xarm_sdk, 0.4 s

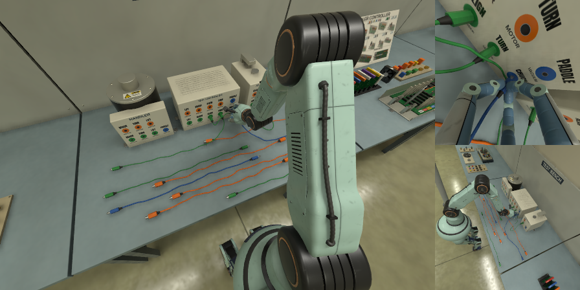R 583 -131 60, 78 -3 -62, 27 -88 39, 6, tips 0 -14 146, 5 3 142, -10 8 145. Base. Head -22 55. Camera 39 183 670, 53 -21 -82, -38 -93 0
arm.set_servo_cartesian([583.1, -130.8, 60.3, 148.1, -42.9, 40.2])
arm.set_gripper_position(34)
arm.move_thumb(0.0, -13.5, 145.8)
arm.move_index(5.0, 3.0, 142.2)
arm.move_middle(-10.1, 8.2, 145.2)
base.move(0.0, 0.0, 0.0)
head.move(-22.1, 55.1)

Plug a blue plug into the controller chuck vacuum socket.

arm.set_servo_cartesian([586.7, -131.3, 60.7, 148.0, -43.0, 40.2])
arm.set_gripper_position(0)
arm.move_thumb(0.0, -3.9, 140.8)
arm.move_index(-1.0, -0.4, 138.7)
arm.move_middle(1.9, -1.8, 137.2)
base.move(0.0, 0.1, 0.0)
